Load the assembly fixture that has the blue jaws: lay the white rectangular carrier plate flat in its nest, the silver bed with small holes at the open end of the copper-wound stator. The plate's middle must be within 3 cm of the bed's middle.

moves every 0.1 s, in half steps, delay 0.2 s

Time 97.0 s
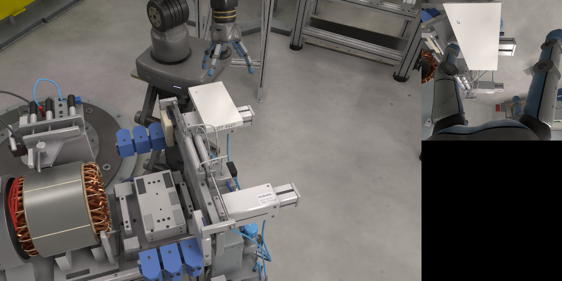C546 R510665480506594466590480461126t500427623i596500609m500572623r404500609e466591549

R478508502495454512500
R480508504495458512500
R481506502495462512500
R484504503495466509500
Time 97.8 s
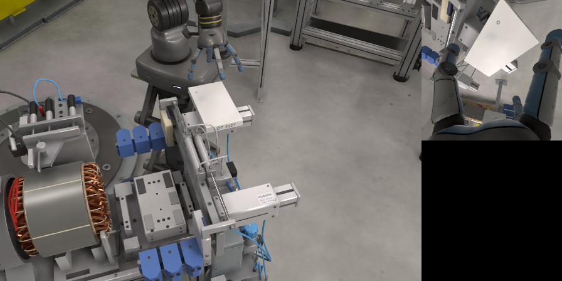C546 R503669481511593465597498524126t500427623i596500609m500572623r404500609e463591555

R494500502498494501500
R497498503
R498498501500500500500
hold
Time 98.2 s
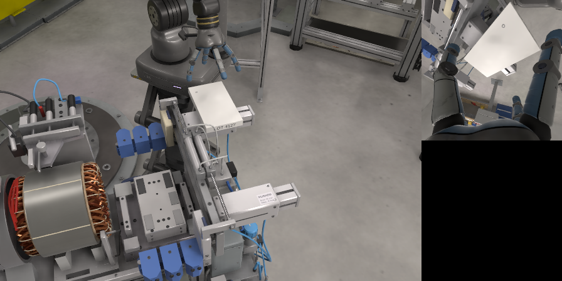C546 R502670481512593464595500530126t500427623i596500609m500572623r404500609e462591555

hold
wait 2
R498496504
R497496505
hold
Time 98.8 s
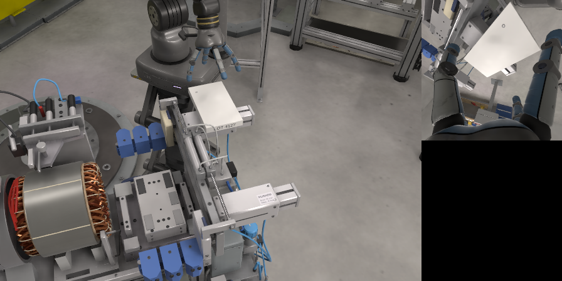C546 R502670481511593464595500530126t500427623i596500609m500572623r404500609e462591555

hold
hold
R495524497
R494550492
R494566492
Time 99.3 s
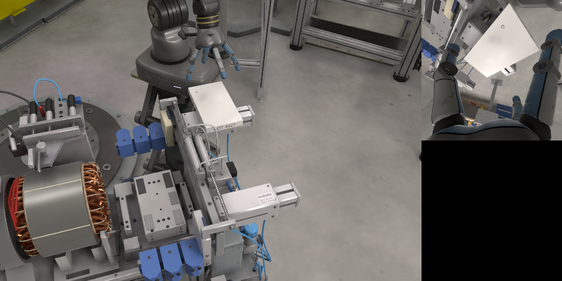C546 R502670481511593464595500530126t500427623i596500609m500572623r404500609e463591554

R493572495
R496566498
R497550503
R498526504
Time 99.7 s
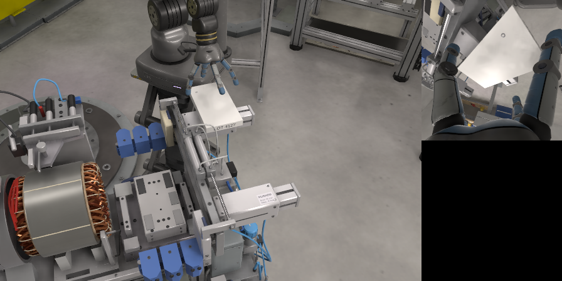C546 R501685479511593465595500530126t500427623i596500609m500572623r404500609e468591545

hold
hold
hold
R498502501
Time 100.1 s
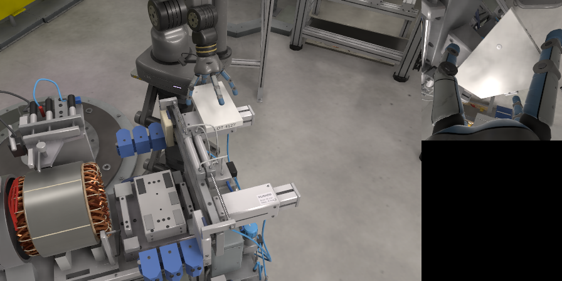C546 R501690479511593464595500530126t500427623i596500609m500572623r404500609e470591543

R498510501e502512499
R498518501e498522501
R498514501e498520504
R498502501i501500499
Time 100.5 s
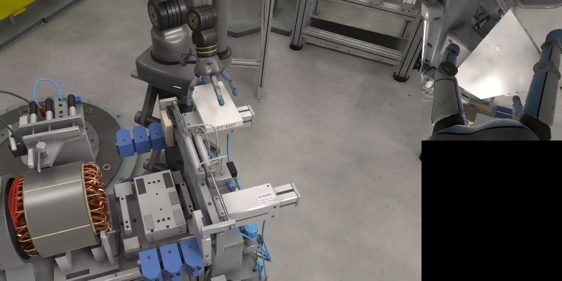C546 R501692479511593464595500530126t500427623i596500609m500572623r404500609e470593543

Ri501500499
R498498501i501500499
Ri501500499
hold
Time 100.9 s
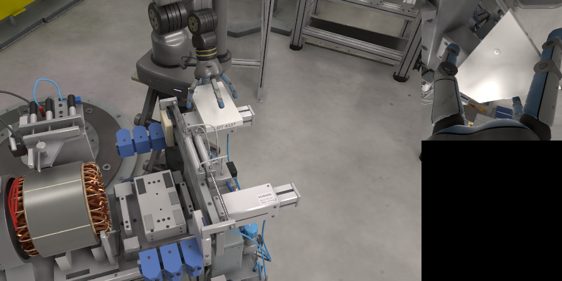C546 R501694479511593464595500530126t500427623i597500607m500572623r404500609e470594543

Rt500509500i499500501m500490500
Rt500512500m500488500
Rt500511500m500489500
Rt500508499m500490499
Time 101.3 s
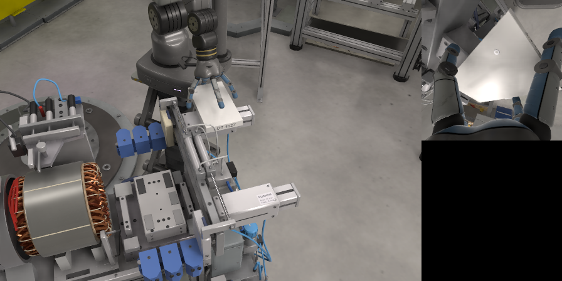C546 R501694479511593464595500530122t500432624i598500607m500567624r404500609e470594543

Rt500507500i499500501m500502500
Rt500502500m500499500
Rt500507502i497500502m500479501r501500501
Rt500522501i495500504m500457496r503500503
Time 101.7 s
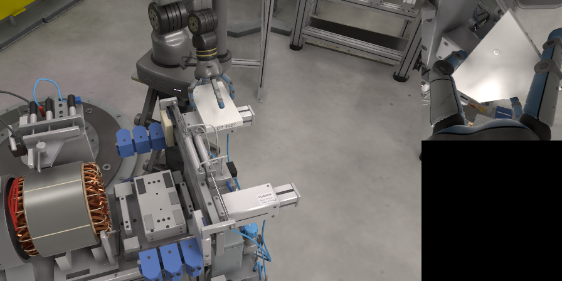C546 R501694479511593465595500530108t500441623i598500607m500562623r404500609e470594543

Rt500536497i495500504m500443487r506500505
Ri495500504m500446488r507500505
R496490501t500540493i495500504m500445484r506500504
R497474503i495500504r505500504
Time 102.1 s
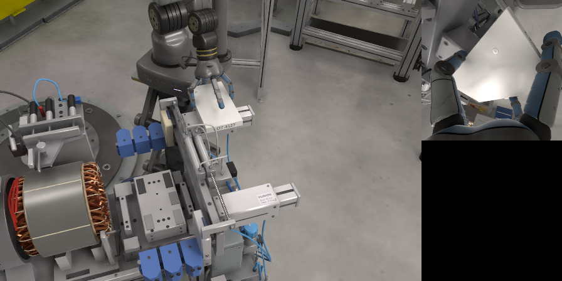C546 R501694479511593464595500530103t500441624i593500611m500558624r409500613e470594543

R498450501496500498500i495500504r506500504
R501422502493500498500t500538494i495500504
R500404503493500498500
R498404504493502498500r504500502
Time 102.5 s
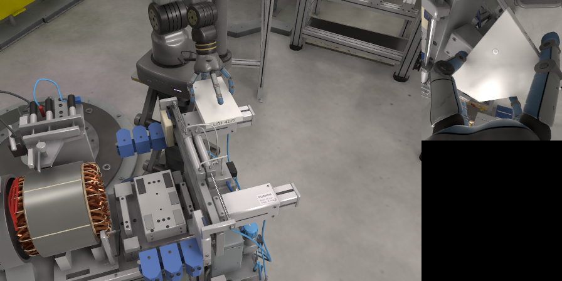C546 R501684479512592463595500530103t500442624i592500612m500558624r416500618e466594550

R500426503r505500502
R500460500497500500500
R500486500r505500502
hold
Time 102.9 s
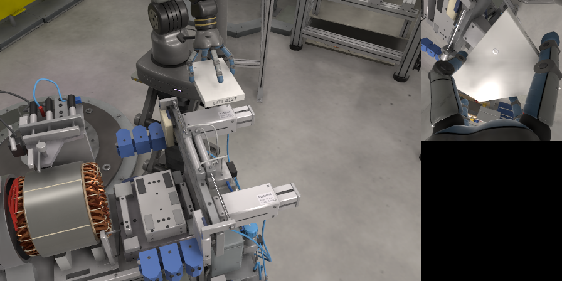C546 R501669479512591460596500529103t500441624i592500612m500558624r421500620e461594557

hold
R477496475
R457496447
R445496426
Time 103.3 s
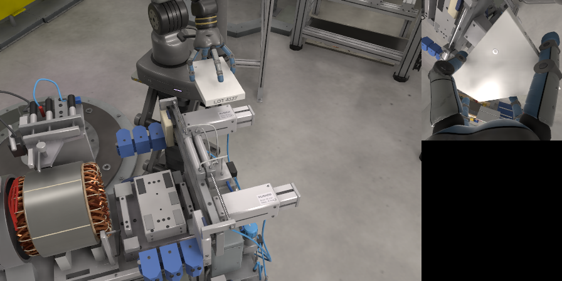C546 R499670477512591460596500529103t500441624i592500612m500558624r424500621e462594556

R437494417
R435494414499502498500
R435494414
R435494414
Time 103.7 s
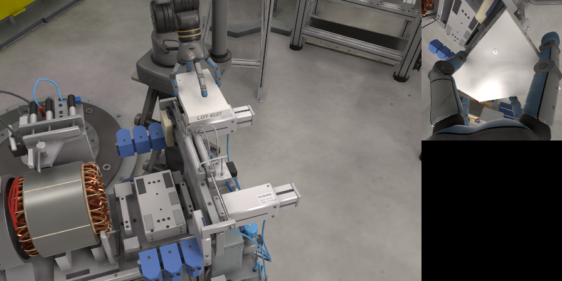C546 R487670460512591461596499529103t500441624i592500612m500558624r424500621e467594545

R434496417498502501500
R434498417
R437504417
R442524423
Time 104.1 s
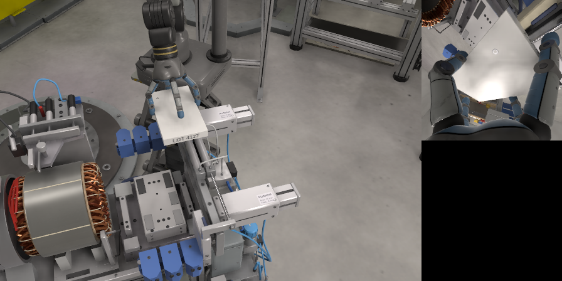C546 R472670440512591461596499528103t500441624i592500612m500558624r424500621e466597528

R449546431
R461570449498500501500
R475586469
R487596487500502500500
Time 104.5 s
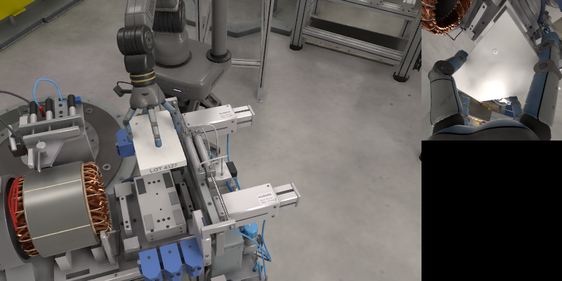C546 R461681425512592461596500529103t500441624i592500612m500558624r424500621e462606511

R497600500501502502500
R501598504501500502500
R501592504501500502500
R501582504
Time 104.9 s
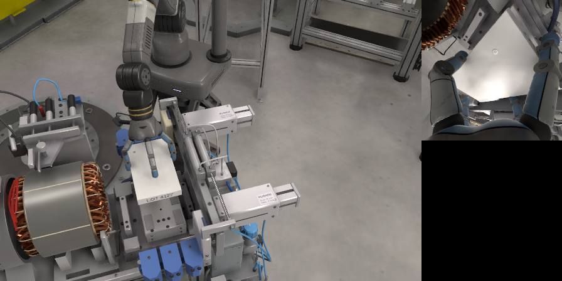C546 R460704422511592463596500528103t500441624i592500612m500558624r424500621e460614501

R501570504500500500500
R501556504
R499542506
R499528506
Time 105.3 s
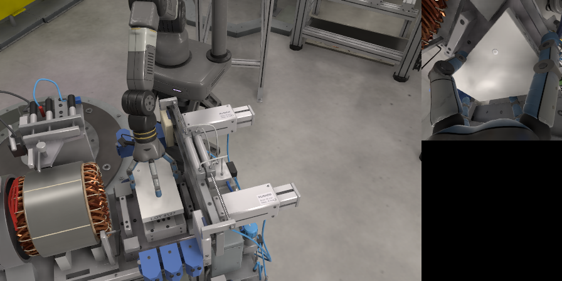C546 R460721422511593464596500528103t500441624i592500612m500558624r424500621e460622494

R498518504
R500506503
hold
hold
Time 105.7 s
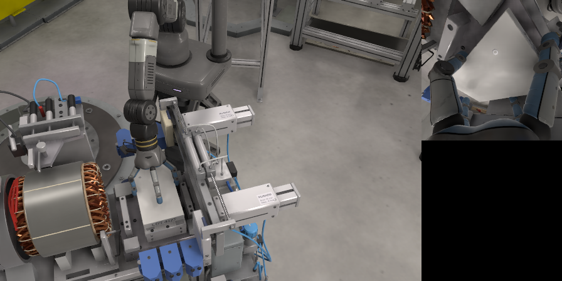C546 R460725422511592463596500528103t500442623i592500612m500558623r424500621e460625492

R500506503t500520500i497500502m500469498
Rt500499500i500500501m500500501
Rt500498500m500502500
Rt500496500m500504500
Rt500490499i500500501m500510500r494500497
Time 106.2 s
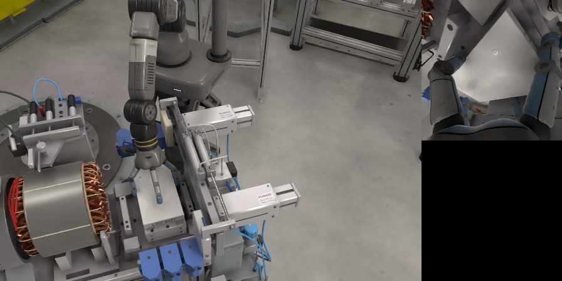C546 R460726422511592463596500528107t500440623i593500611m500560623r424500621e460626492

Rt500489499i501500499m500512499r489500494
Rt500494500i501500499m500506500r485500491
Ri501500499r487500492
Ri502500498m500498500r490500493
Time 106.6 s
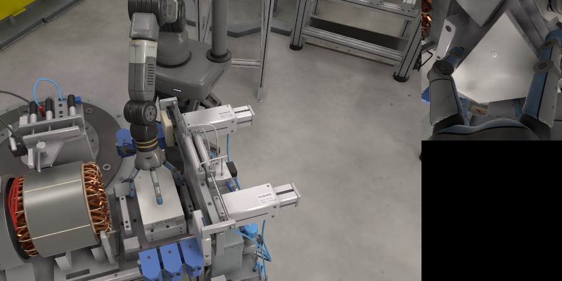C546 R460726423511593464596500528126t500429623i596500609m500571623r417500618e460626492

Rt500501500i503500498r494500495
R501488502i501500499
R500468503i502500498r497500497
R500444503i499500500r498500498
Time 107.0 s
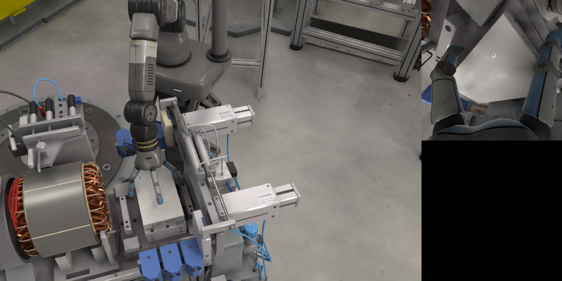C546 R460726423511593464596500528126t500430623i597500608m500569623r406500611e460625492

R498424504499500498500i499500501r498500498
R498412507499500498500r498500498
R496408508497500500500r498500498
R494406515496500498500t500497500m500503500r498500498
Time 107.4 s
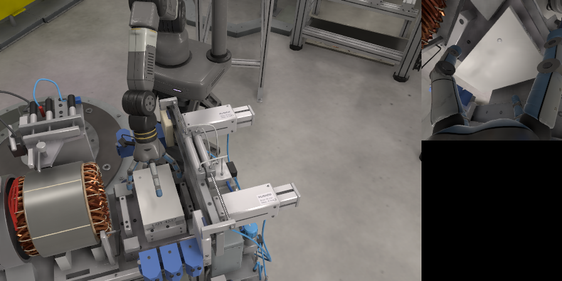C546 R460713423511592463596500528126t500430623i597500608m500569623r408500612e460617498

R492408522496500498500
R490412529496500498500m500503500r498500498
R488418533
R491428530499500498500
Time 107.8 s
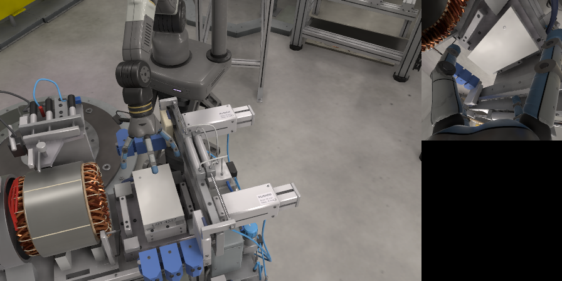C546 R459696425512591460596500528126t500428623i596500608m500572623r409500613e460609507

R493446524
R496466517
R496484508
hold
